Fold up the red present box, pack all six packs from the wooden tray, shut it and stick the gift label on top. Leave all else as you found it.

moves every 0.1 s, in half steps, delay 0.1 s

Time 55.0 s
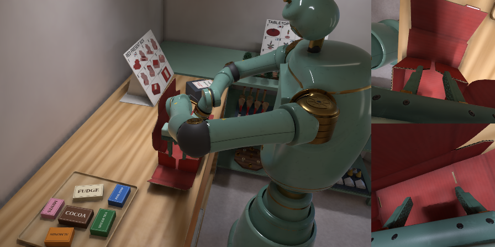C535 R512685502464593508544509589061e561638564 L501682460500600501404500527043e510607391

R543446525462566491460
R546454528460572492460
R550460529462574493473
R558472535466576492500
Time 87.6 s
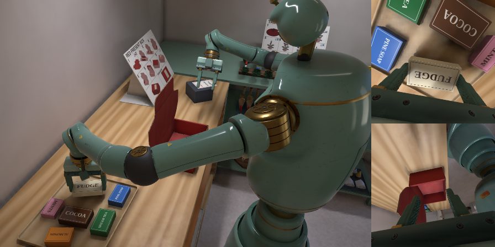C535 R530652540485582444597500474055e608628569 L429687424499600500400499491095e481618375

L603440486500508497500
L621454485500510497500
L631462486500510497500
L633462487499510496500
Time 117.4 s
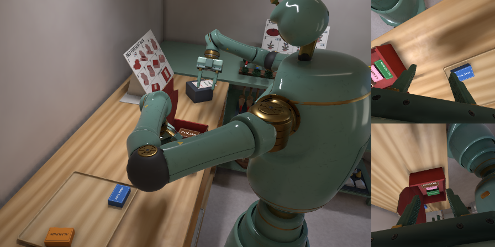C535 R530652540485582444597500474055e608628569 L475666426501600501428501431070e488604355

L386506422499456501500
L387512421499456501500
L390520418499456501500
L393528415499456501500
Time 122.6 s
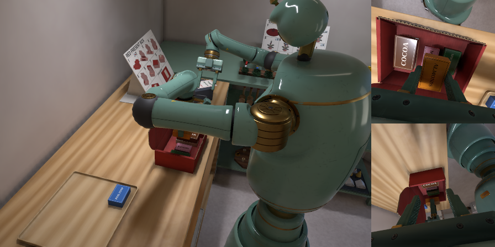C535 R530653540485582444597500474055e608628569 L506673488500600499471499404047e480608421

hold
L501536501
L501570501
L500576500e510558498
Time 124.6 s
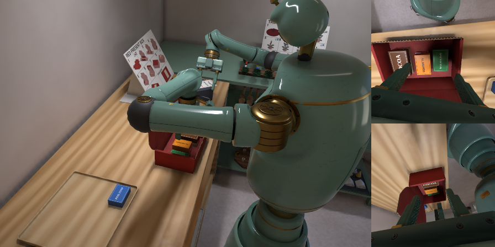C535 R530652540485582444597500474055e608628569 L508664474500600501435501424091e477604409

L516446415497572500500e492484431
L512448416497572500500
L506454416499572499500
L492464419499572499500
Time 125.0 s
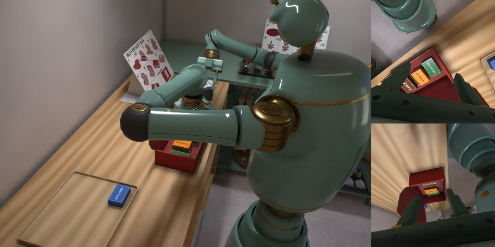C535 R530652540485582444597500474055e608628569 L511653456500600501405500468091e476601392

L475474425499572501500
L454488433499572501500
L436500437499572499500
L424508440500572500500
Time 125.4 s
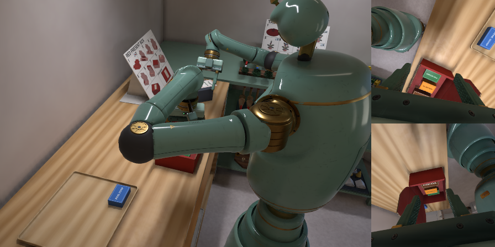C535 R530652540485582444597500474055e608628569 L500650440501600501403500526091e480604373

L420512441500572500500
L419520446499570501500
L420528453500570503500
L423540464500570503500
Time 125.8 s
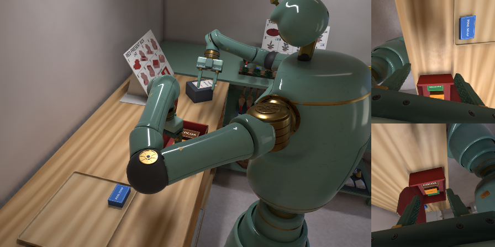C535 R530652540485582444597500474055e608628569 L485654430501600500425500566091e487608359

L425552471500572503500
L426562475501572501500
L428566480501570501500
L428568482501570504500
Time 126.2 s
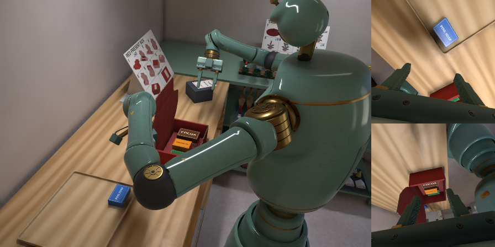C535 R530652540485582444597500474055e608628569 L469667425501600500469500595091e489614356

L429568484501572504500
L428570482500572503500
L432566484501566501500
L457542489501542501500
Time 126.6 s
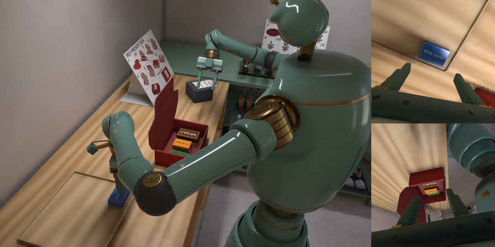C535 R530652540485582444597500474055e608628569 L455681421501600500519500598091e489621359

hold
hold
L501500499500500503500
hold
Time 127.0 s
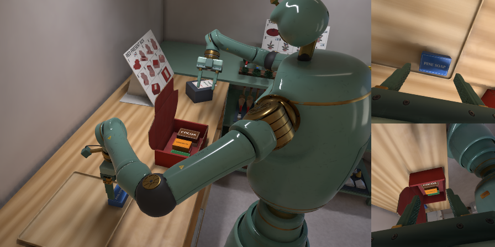C535 R530652540485582444597500474055e608628569 L453683421500600500526500596091e489622359

L500500500
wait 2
L500498500
L501496501
hold
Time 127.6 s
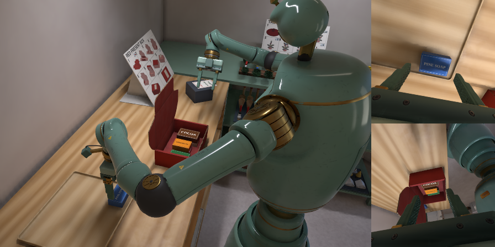C535 R530652540485582444597500474055e608628569 L453683421500600500526500596091e489622359

hold
L500500500
hold
L500516500500498500505
L500544500500496500500
L501558501500496500500
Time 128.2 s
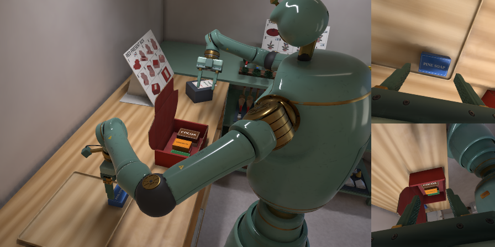C535 R530652540485582444597500474055e608628569 L452685421500600500525500597096e489624360

L500552500
L500532500
hold
L501502499501500501470
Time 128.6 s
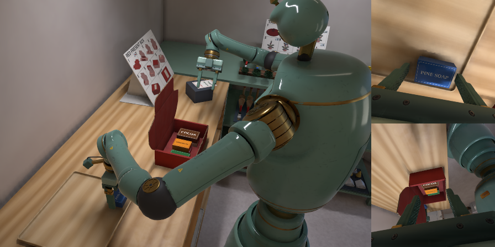C535 R530652540485582444597500474055e608628569 L452695421500600500524500597096e490628361

hold
hold
hold
L501484501
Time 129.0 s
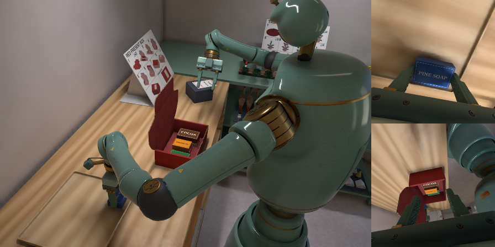C535 R530652540485582444597500474055e608628569 L452695421500600500524500597075e490627361

L501460501
L516436501500492500500
L541418501499478499500
L572418503499462499500
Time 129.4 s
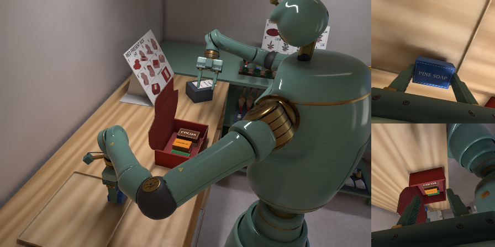C535 R530652540485582444597500474055e608628569 L455685422499600500520500598075e490622357

L596428505499450499500
L610440513500442497500
L616448524499438496500
L611458544499436496500
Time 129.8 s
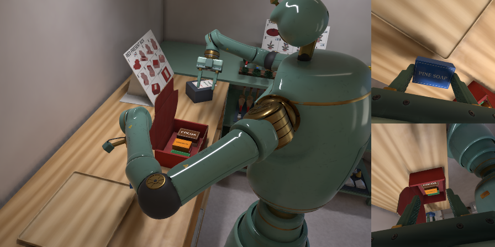C535 R530652540485582444597500474055e608628569 L475671424499600501482499598075e491615354

L603468567497438497500
L593480585499438499500
L579492600499436499500
L559506611500436497500
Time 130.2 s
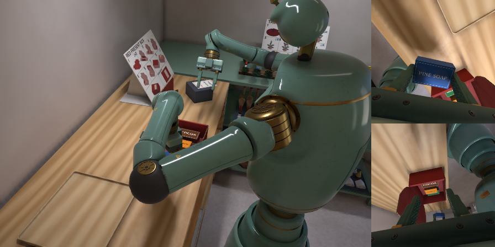C535 R530652540485582444597500474055e608628569 L496665439499600500439500580075e482617372

L537520617501438499500
L520530623500438500500
L510536624501440501500e503526623
L505530598503454500500
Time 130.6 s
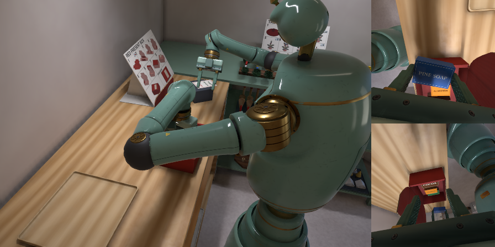C535 R530652540485582444597500474055e608628569 L502671468500600499408500539075e478620401

L502514547503476500500
L500502511
hold
hold
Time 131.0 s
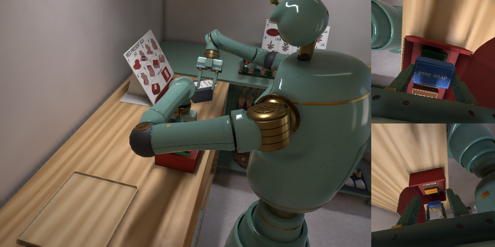C535 R530652540485582444597500474055e608628569 L502673474500600500404500529075e479622406

hold
L501534499
L500566497
L501572499
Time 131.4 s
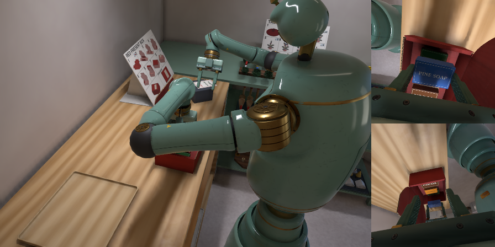C535 R530652540485582444597500474055e608628569 L503678474500600500404500529075e481627405

L501556499
L501534499
L501514499
L500504500
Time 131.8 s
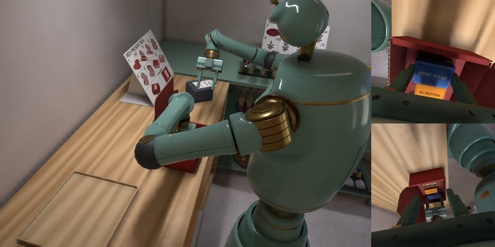C535 R530652540485582444597500474055e608628569 L502688474500600500404500529075e483632405

L500502500500500500514
L500500500500500500510
L501498499
hold
hold
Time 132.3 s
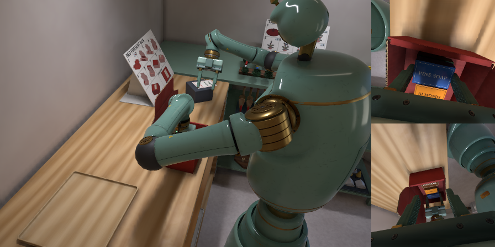C535 R530652540485582444597500474055e608628569 L502689474500600500404500529075e483632404

hold
hold
hold
R501496501500504500500 L500492500
R499486513496518501500 L500458500
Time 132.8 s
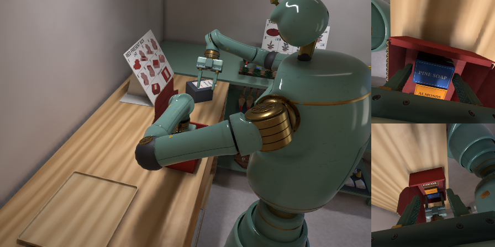C535 R530652540485582444596500474055e608628569 L502689474500600500404500529085e482632405

R497474525492534503500 L500420500
R498466534490542504500 L501400499
R498466534492542506500 L501394499500500500486e482430507
R497480520493526504500 L501390499e486426509
